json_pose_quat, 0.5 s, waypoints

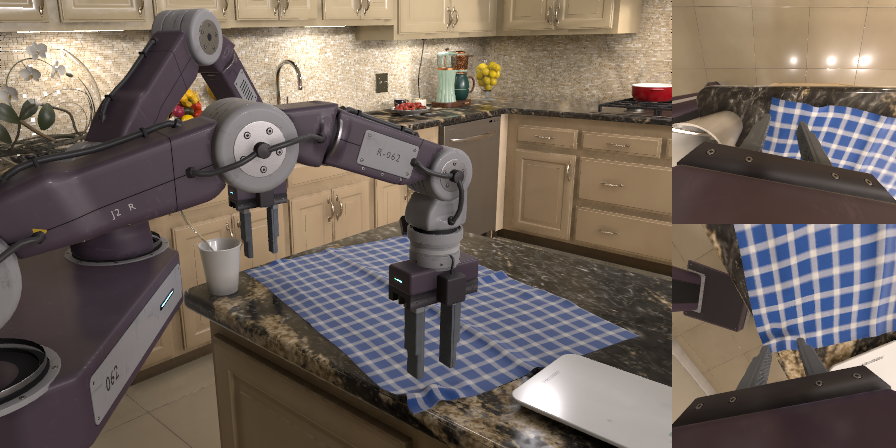R 510 78 55, -1 0 -100, 85 53 -1, 43. L 214 566 55, 0 0 -100, 85 53 -1, 44. Camera 409 -694 480, -3 96 -28, 100 2 -3
{"right": {"position": [0.510, 0.078, 0.055], "rotation": [0.002, -0.485, -0.875, 0.002], "gripper": 0.043}, "left": {"position": [0.214, 0.566, 0.055], "rotation": [0.001, -0.484, -0.875, 0.002], "gripper": 0.044}}

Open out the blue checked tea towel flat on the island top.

{"right": {"position": [0.483, 0.101, 0.020], "rotation": [0.003, -0.489, -0.872, 0.002]}, "left": {"position": [0.213, 0.568, 0.019], "rotation": [0.001, -0.480, -0.877, 0.003]}}
